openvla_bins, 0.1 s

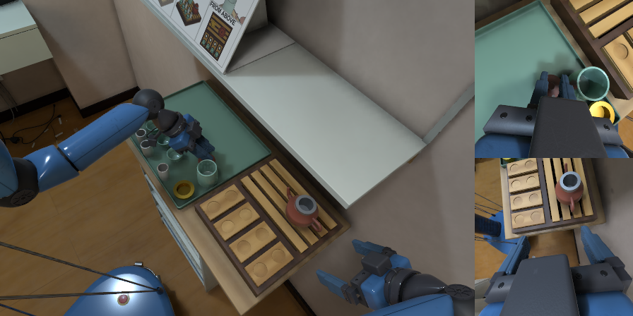R 209 208 615, -42 -1 91, 81 -47 36, 94. L -85 -14 885, 58 52 63, -12 82 -56, 23. Base. Camera 778, 5 -56 -83

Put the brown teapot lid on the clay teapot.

128 128 128 128 128 128 255 128 129 129 128 128 128 62 128 128 128
